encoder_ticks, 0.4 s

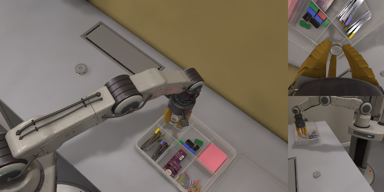R joints 65 75 44 65 -77, 302 -513 91, -3 6 -100, -21 98 7, 34. Torso joints 530. Camera -268 -259 1193, 52 -11 -85, -8 -99 8
2784,2900,2545,2790,1175,34,530

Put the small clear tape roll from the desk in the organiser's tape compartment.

2780,2907,2550,2778,1178,28,530
